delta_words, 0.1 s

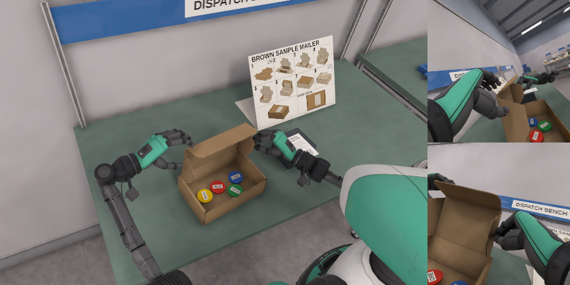R 185 799 716, -84 45 30, -30 -85 44, 0, tips 14 46 123, 20 52 126, 5 50 125, -12 51 122, -28 53 109. L -36 719 596, 75 56 35, -38 80 -46, 55, tips 15 -12 124, 21 -81 125, 4 -82 125, -13 -82 122, -28 -84 109. Base. Camera 1834, 5 74 67, 100 -7 0

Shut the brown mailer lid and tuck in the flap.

R right 0t503519491i500485494m500495497r500501500l500500500 L right 2 down 1 away 1 tipaway 0 close 1t500500500i500500500m500500500r500500500l500500500 B500500500
